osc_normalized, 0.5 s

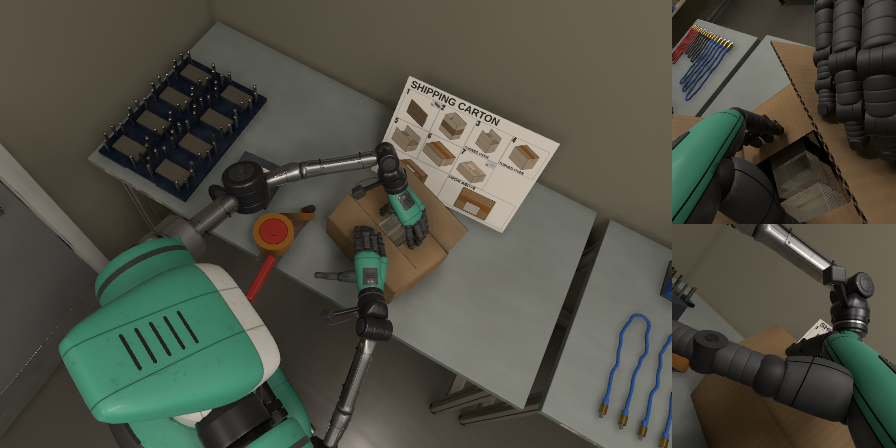R 492 75 946, 36 54 -76, 41 64 65, 80, tips 119 14 59, 21 109 123, 4 109 125, -11 109 121, -32 99 105. L 622 79 934, 0 0 -100, -9 100 -1, 96, tips 15 9 123, 21 -106 124, 4 -106 125, -12 -107 122, -28 -104 102. Base. Camera 105 -218 2122, 30 30 -91, 82 -57 8

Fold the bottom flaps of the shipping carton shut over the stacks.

[0.126, 0.022, -0.150, 0.010, -0.005, -0.073, -0.66, 0.000, 0.000, 0.000, 0.000, 0.000, 0.000, 0.000, 0.000, 0.000, -0.041, -0.005, 0.000, 0.017, 0.043, -0.019, 0.000, 0.000, 0.000, 0.000, 0.000, 0.000, -1.00, 0.000, 0.000, 0.000, 0.000, 0.000, 0.000, 0.000, 0.000, 0.000, 0.000, 0.000, 0.000, 0.000, 0.000, 0.000, 0.000, 0.000, 0.000]
